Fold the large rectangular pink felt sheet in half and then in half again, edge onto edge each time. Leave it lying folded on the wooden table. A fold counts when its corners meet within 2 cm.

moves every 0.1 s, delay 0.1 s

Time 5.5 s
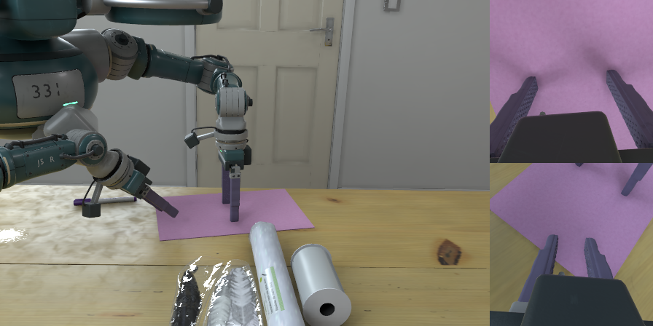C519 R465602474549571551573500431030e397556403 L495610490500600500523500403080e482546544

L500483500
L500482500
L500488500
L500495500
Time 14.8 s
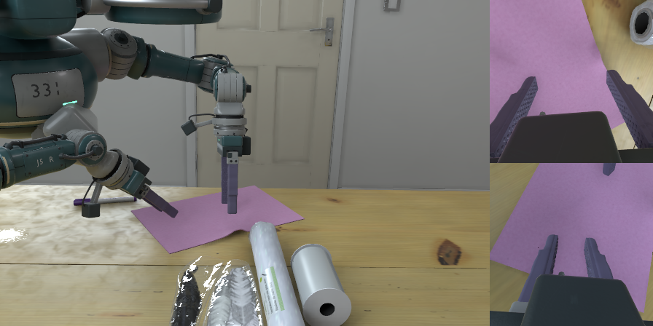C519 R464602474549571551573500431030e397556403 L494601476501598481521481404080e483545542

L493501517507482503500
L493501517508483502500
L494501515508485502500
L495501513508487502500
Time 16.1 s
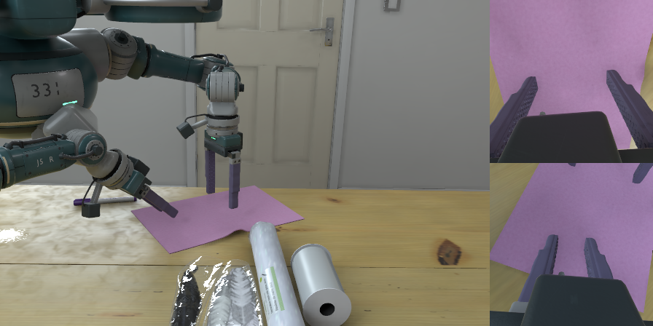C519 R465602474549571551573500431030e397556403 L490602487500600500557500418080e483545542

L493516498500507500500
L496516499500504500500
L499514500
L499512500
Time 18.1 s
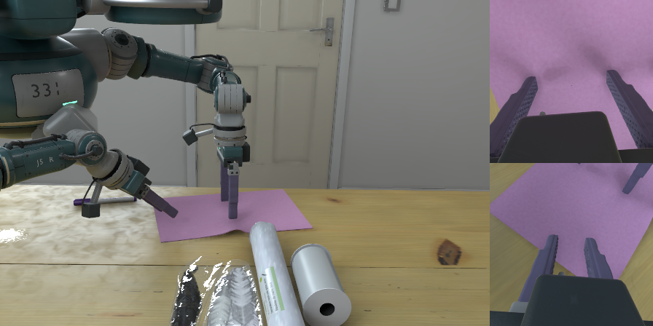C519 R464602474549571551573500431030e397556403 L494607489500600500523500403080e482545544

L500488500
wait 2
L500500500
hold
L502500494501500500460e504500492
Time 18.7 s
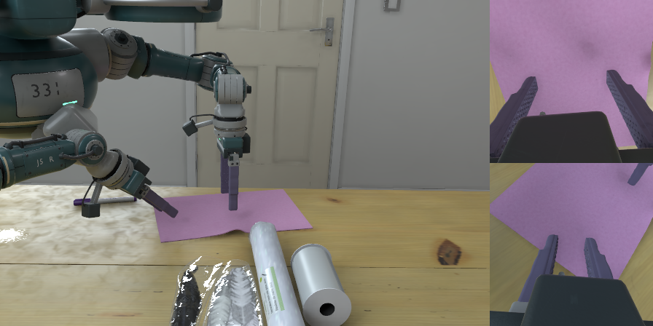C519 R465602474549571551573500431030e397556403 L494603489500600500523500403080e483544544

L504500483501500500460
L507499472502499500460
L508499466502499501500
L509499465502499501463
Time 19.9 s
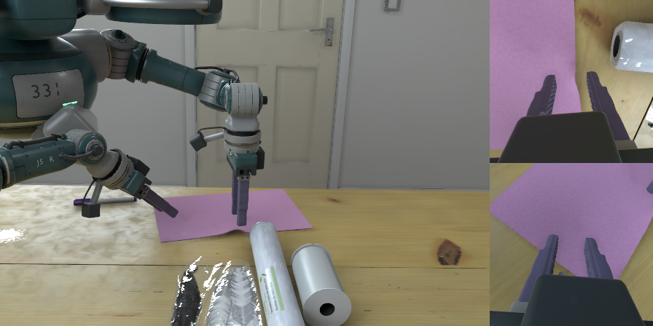C519 R465602474549571551573500431030e397556403 L500602466498600506525506403035e487549516

hold
hold
L497507499
L494513498
L494517498
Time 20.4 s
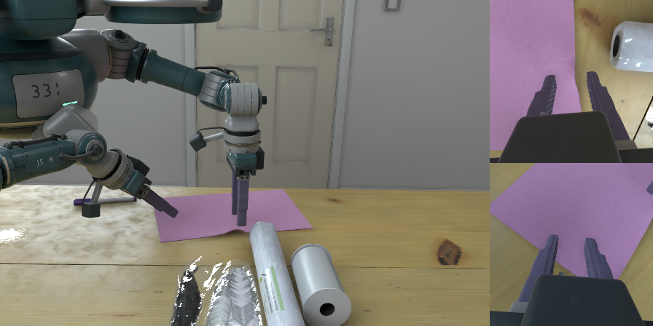C519 R465602474549571551573500431030e397556403 L500603466499600505525505403035e487550516

L497516499
L500513500
L500510500
L500506500
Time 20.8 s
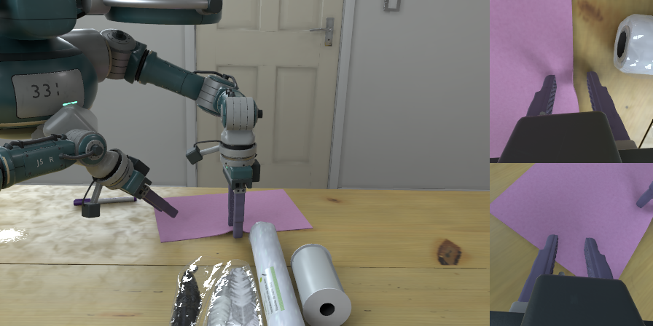C519 R465602474549571551573500431030e397556403 L498609465499600505525506403035e486552516

hold
hold
L499503500500500500481
hold
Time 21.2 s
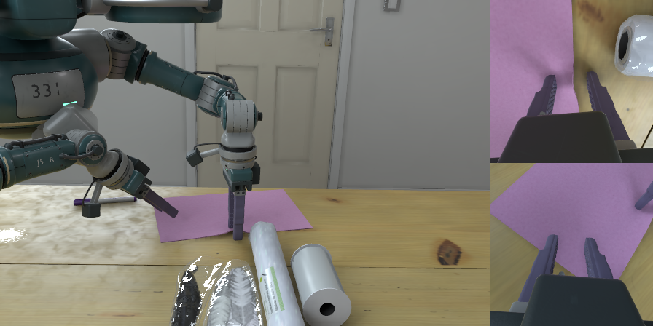C519 R465602474549571551573500431030e397556403 L498610465499600505525505403035e486553516

hold
hold
hold
hold
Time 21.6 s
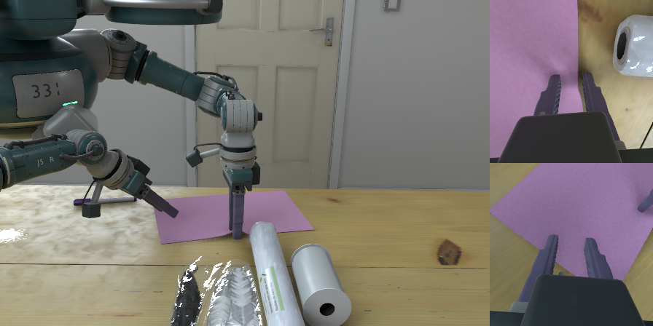C519 R465602474549571551573500431030e397556403 L498610465499600505525505403020e486553517

hold
hold
L499502500496500499497
L499501500491500498496
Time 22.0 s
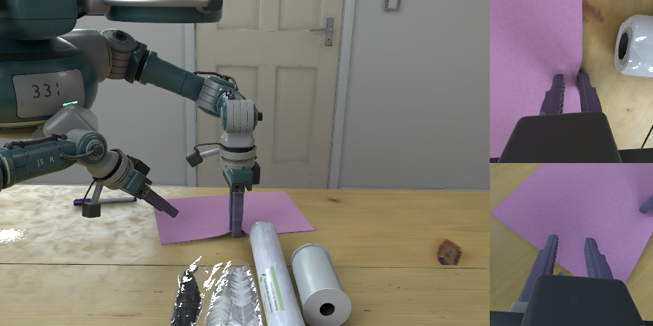C519 R465602474549571551573500431030e397556403 L498610465499600505525505403016e486553516

L499501501488500497508
L500501501488500497497
L500501500489500498500
L499501500490500498500
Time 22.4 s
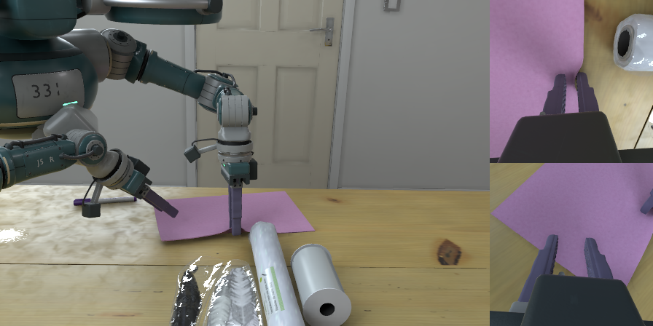C519 R465602474549571551573500431030e397556403 L498609465503600491525490404012e486553524

hold
L499502500497500499497
hold
L500502500500500500497
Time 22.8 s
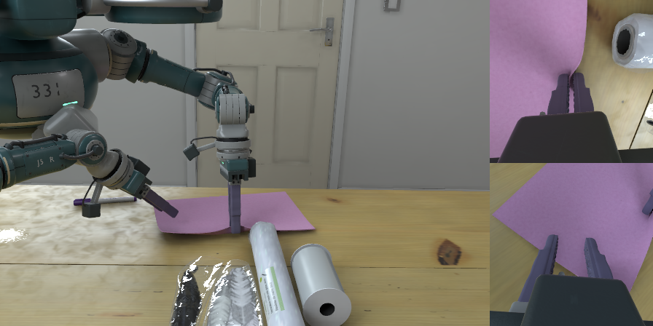C519 R465602474549571551573500431030e397556403 L498609466504599484524483405005e485552530

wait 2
L499502500
hold
L499502500500500500508
hold
L500501499499500500490
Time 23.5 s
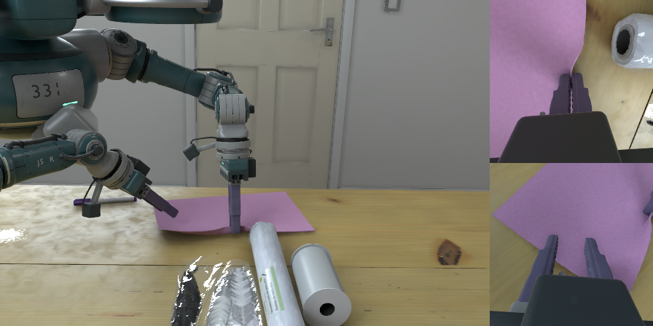C519 R465602474549571551573500431030e397556403 L498609465504599484524483405002e485552530

L501496495497500500500
L502489491495500499500
L504479485491500498500
L505472482489499497500
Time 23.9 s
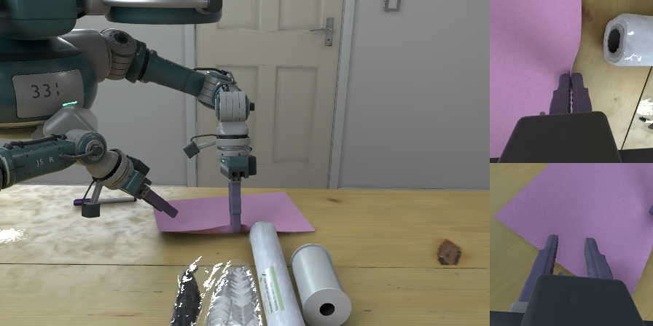C519 R464602474549571551573500431030e397556403 L499607463505598479524479405002e485552530

L505469482488499497500
L504470485489500497500
L503472487490501497500
L502477491491500498500
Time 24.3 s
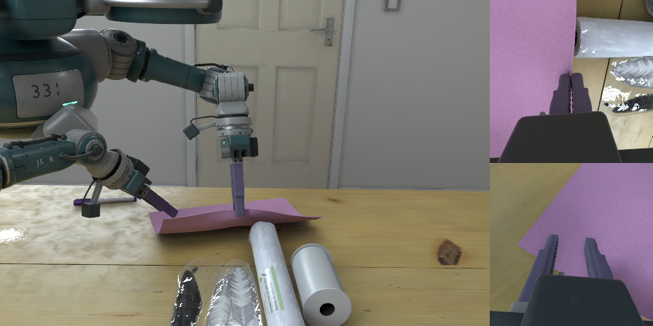C519 R465602474549571551573500431030e397556403 L500595457509593465524464410002e486550532

L501486494
L501494498
hold
hold
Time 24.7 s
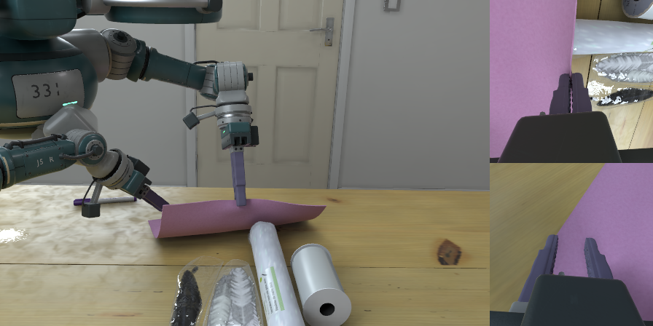C519 R465602474549571551573500431030e397556403 L501590455510591459523458412002e486548533

hold
R496501495500505501500
R493502490500510501500
R491506488500513500500
R492510489500513499500
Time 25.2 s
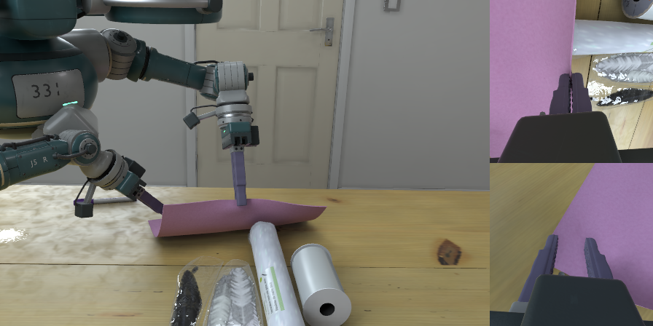C519 R463603472552571547567500426030e395557402 L501590455510591459523458412002e486548533

R494515493
R497517497500504500500 L500499501499500499500
R499512499 L498495505498498498500
L496490512496495496500
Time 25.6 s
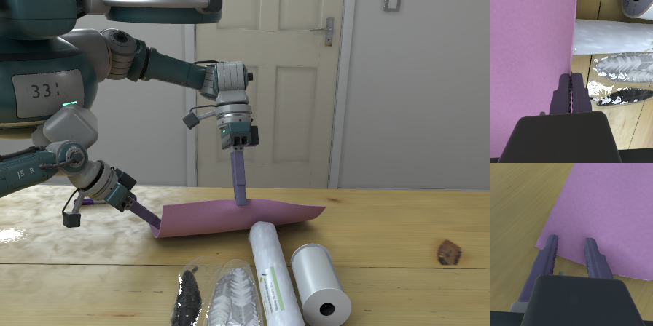C519 R461608469557570542559500420030e390563403 L501590455511590459523457413002e486548533

R499504500 L493487521493491494500
L490488528489490493500
L489496534485492492500
L488505535484495491500
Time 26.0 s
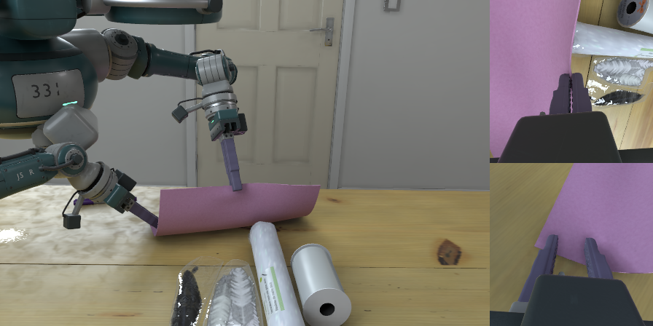C519 R461608469558570542559500420030e389564403 L498585463524584451529446421002e482543545

L487513530485499493500
L488517523487501496500
L490520520489501498500
L491523520491501498500
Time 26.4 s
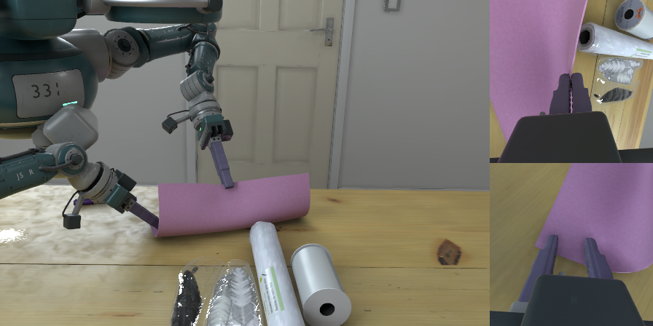C519 R461608469558570542559500420030e389564403 L494591474532571437525430433002e471524561

L492526519493501498500
L494526515496500498500
L495523511498500499500
L496516506
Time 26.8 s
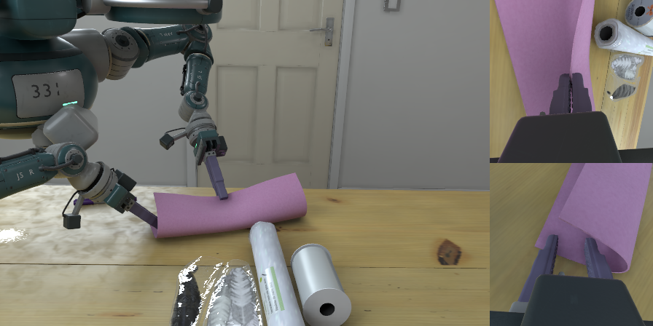C519 R461608469558570542559500420030e389564403 L492600481533565431523424439002e467525565

hold
L499503501500500500500
L500500501
L500500501
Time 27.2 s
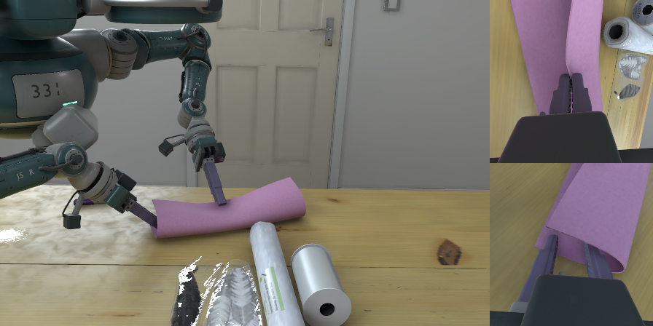C519 R461608469558570542559500420030e389564403 L491603482533564431523423440002e466529566

hold
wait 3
L497503504500499500500
R498503499 L494506507
R491498497 L493507509500498500500
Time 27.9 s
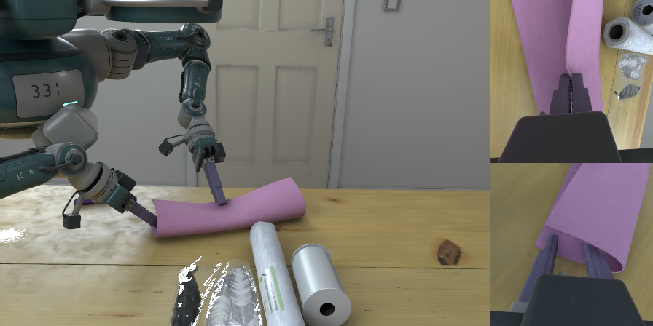C519 R461608469558570542559500420030e389564403 L491603482533564431523424440002e466529566

R482493493 L493506507
R474487488 L495504504
R473484484
R481481482
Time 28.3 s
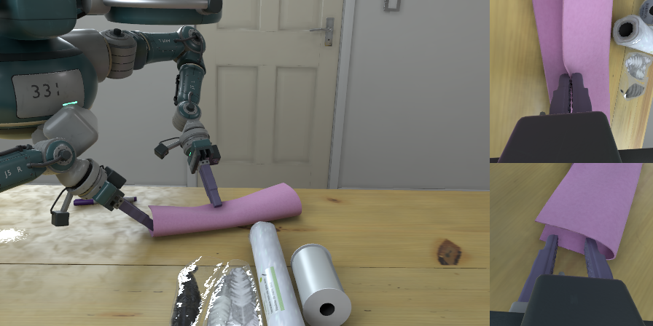C519 R455606467557571542559500419030e385562400 L488605485535564432524424440002e463531568

R492481481
R501482481
R505486484
R504492491 L500500500
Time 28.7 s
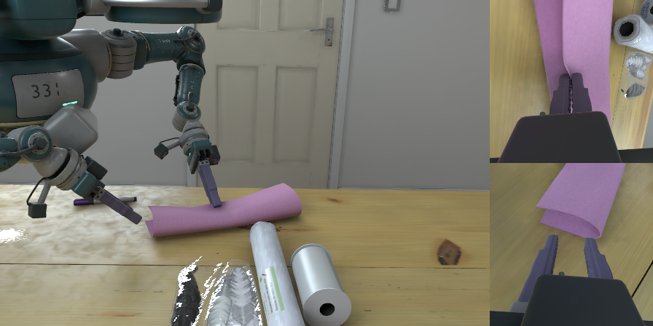C519 R451599460557571542559500419030e379556394 L488606485534564432524424440002e462531568

R502496497
hold
hold
hold
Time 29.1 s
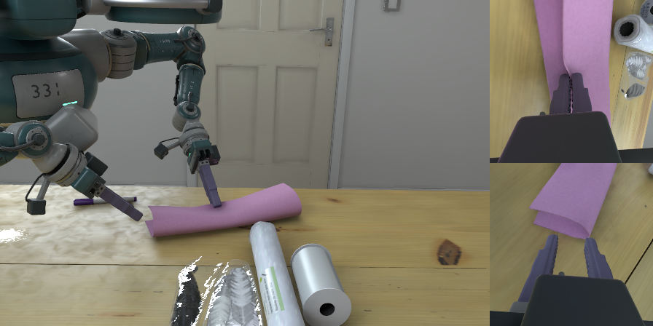C519 R452596457557571542559500420030e379554392 L488606485535564432524424440002e463531568

R513496504501502501470e514496503
R527492507501504501500
R543491512501506501500
R551494514501507501500
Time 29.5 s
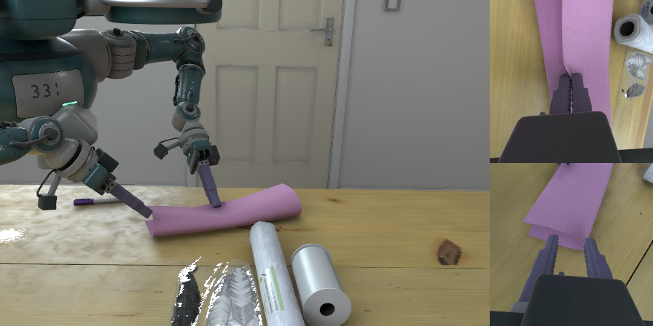C519 R458594459558571541557501418025e383553394 L488606485535564432524424440002e462531569

R555497515501508502500
R557499515501509501500
R558500515502510501500
R556503514502510501500
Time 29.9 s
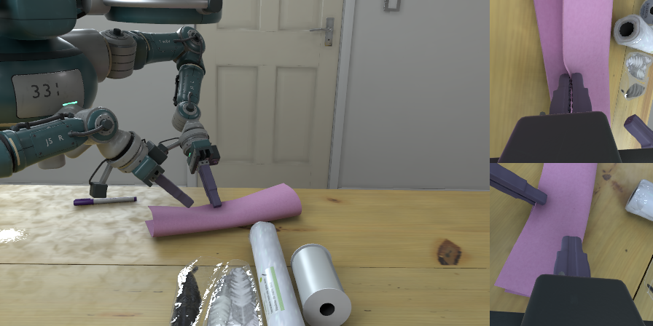C519 R479593465560572536548504412000e400553404 L488606485535564432524424440002e462531569

R549510513501508501500
R540518511501505500500
R524527507
R512531503
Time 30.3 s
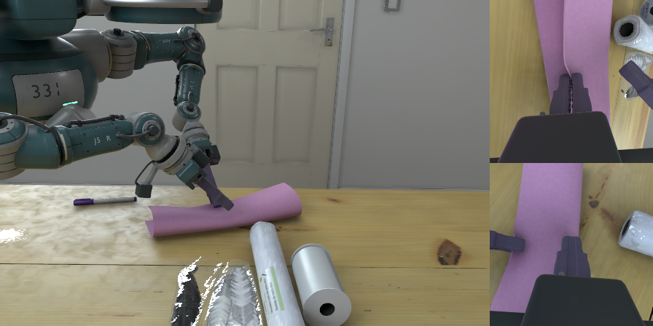C519 R497598470561572532540507409000e412552420 L488606485535564432524424440002e462531568

R503530501
R501524500
R500514500
hold
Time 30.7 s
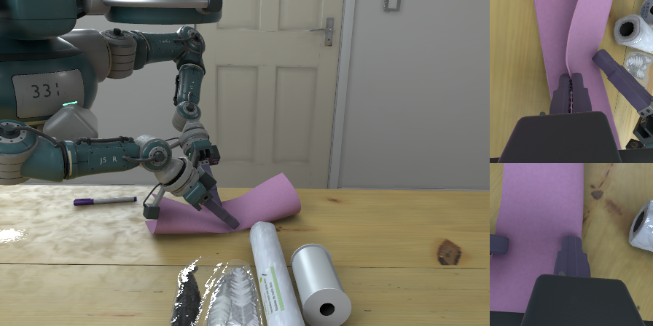C519 R499608470562572532540507409000e412557426 L488606485535564432524424440002e462531569

hold
R498502498499501501500
R497493498498501502500e501492495
R493482496497500504500e503485490
